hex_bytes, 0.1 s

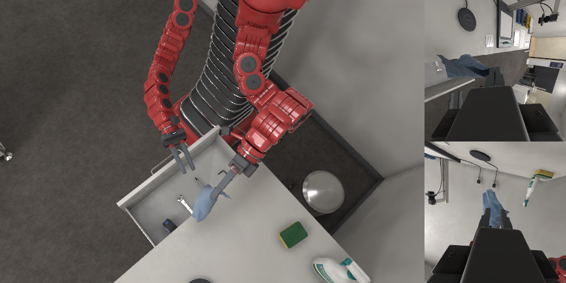R 11 1017 278, 44 9 -89, 88 14 45, 22. L 85 820 158, -52 62 -60, -40 -79 -47, 2. Camera 1395, 9 93 35, 100 -9 0

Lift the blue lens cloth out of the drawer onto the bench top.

800800800800800800BAA800800800800800800FFE
